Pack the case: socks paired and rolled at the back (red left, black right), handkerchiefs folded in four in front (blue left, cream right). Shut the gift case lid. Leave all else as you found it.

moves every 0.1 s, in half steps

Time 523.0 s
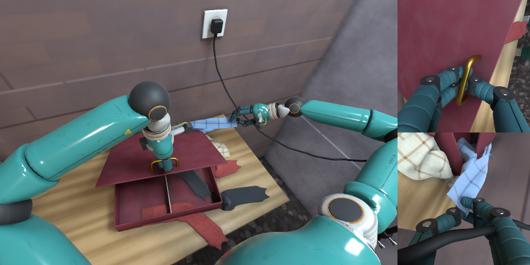C548 R549639396422557524445418517000t500499645i512503647m488503646e655591340 L488615324505600508544505410000t500502642i512504643m488504643e429583277

hold
hold
hold
hold
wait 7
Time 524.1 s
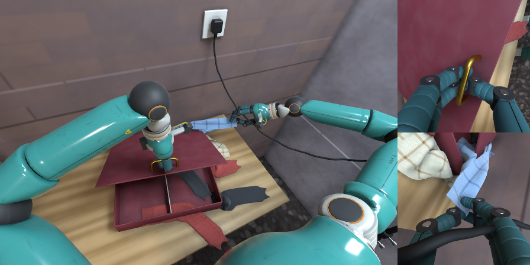C548 R549639396422557524445418517000t500499645i512504648m488503646e655591340 L488615324505600508544505410000t500502642i512504643m488504643e429583277

R490498496500492500500
R474498489500482500500
R466498487500478500500
R466496487500476500500
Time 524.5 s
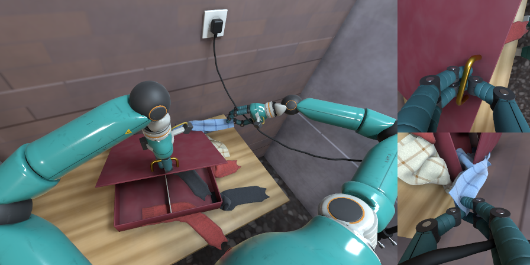C548 R546639395420557517444418512000t500499645i512503647m488503646e653593343 L488615324505600508544505410000t500502642i512504643m488504643e429583277

R470494487500478500500 L500500498500496500500
R476496489500478500500 L500500494500494500500
R478498492500478500500 L502500492500492498500
R478498492498480500500 L502498492498492498500
